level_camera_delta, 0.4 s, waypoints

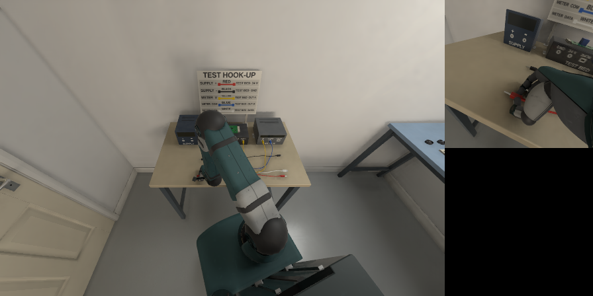R -148 841 476, -45 89 0, 0 0 100, 0, tips 18 35 106, 19 57 108, 7 43 67. Base. Head -20 50. Camera 840, 0 76 65, 100 0 0

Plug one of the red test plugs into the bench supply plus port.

R493451508495506504499t500505497i501494496m500500496 B500500500
